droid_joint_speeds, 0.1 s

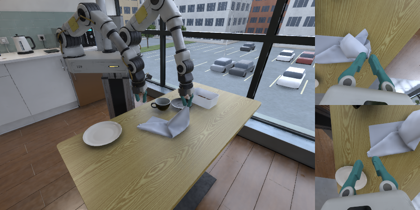R joints -56 59 4 78 6 45 74, 288 250 915, -13 4 -99, 34 94 -1, 22. L joints 55 47 4 111 -11 15 -79, 311 494 897, 9 11 -99, 59 79 14, 6. Torso joints 754. Camera 994 358 1288, -86 -3 -50, -2 100 -2

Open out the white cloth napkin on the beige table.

[-0.23, 0.70, 0.04, -0.59, 0.14, -0.23, 0.31, 0.70, -0.14, 0.19, -0.06, -0.45, 0.15, 0.06, 0.29, 0.93, 0.001]
